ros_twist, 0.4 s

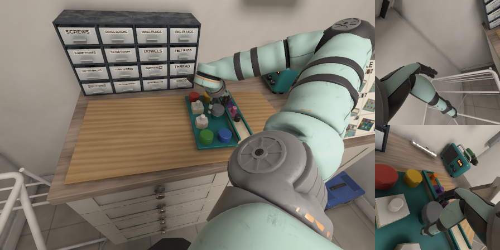R 298 -560 70, 0 0 -100, -23 -97 0, 67, tips 13 -1 105, 20 79 105, 6 79 105. L 481 202 369, 0 0 -100, -100 0 0, 81, tips 13 10 103, 18 -89 104, 3 -90 105. Base. Head -52 42. Camera 94 -67 491, 39 -58 -71, -78 -62 8

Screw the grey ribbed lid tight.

right_twist: {linear: {x: -0.001, y: 0.000, z: 0.000}, angular: {x: 0.00, y: 0.00, z: 0.00}}
right_gripper: {position: 0.045}
right_thumb: {thumb_x: 0.000, thumb_y: 0.029, thumb_z: 0.000}
right_index: {index_x: 0.000, index_y: -0.023, index_z: 0.000}
right_middle: {middle_x: 0.000, middle_y: -0.021, middle_z: 0.000}
left_twist: {linear: {x: -0.001, y: 0.000, z: 0.000}, angular: {x: 0.00, y: 0.00, z: 0.00}}
left_gripper: {position: 0.081}
left_thumb: {thumb_x: 0.000, thumb_y: 0.000, thumb_z: 0.000}
left_index: {index_x: 0.000, index_y: 0.000, index_z: 0.000}
left_middle: {middle_x: 0.000, middle_y: 0.000, middle_z: 0.000}
cmd_vel: {linear: {x: 0.000, y: 0.000}, angular: {z: 0.000}}
head: {pan: 0.00, tilt: 0.00}
